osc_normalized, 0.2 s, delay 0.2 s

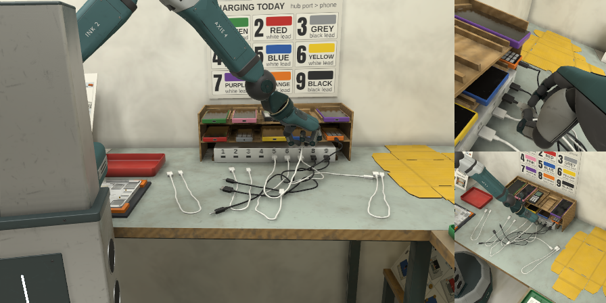R 222 -614 884, 38 -10 -92, -27 -96 0, 1, tips 19 35 106, 18 58 107, 6 45 63. Base. Camera -742 -263 1178, 95 -14 -29, -15 -99 -3

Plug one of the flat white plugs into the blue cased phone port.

[-0.047, 0.153, -0.042, -0.002, 0.020, 0.011, 1.00, 0.000, 0.000, 0.000, 0.000, 0.000, 0.000, 0.000, 0.000, 0.000, 0.000, 0.000, 0.000]
